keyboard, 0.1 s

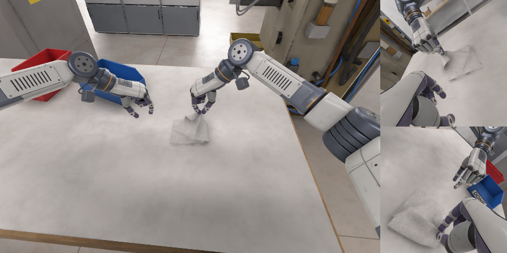R 39 432 472, -2 100 0, -100 -2 0, 0, tips 16 40 123, 16 54 124, 7 45 62, -11 43 56, -22 42 51. L -161 438 468, 14 99 3, -96 15 -23, 20, tips 15 -23 125, 15 -71 126, 6 -43 74, -10 -40 66, -21 -39 59. Base. Camera 490, 0 73 68, 100 0 0

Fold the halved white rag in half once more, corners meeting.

R> d10 r1 e1 j2 L> d12 e1 j1 x1
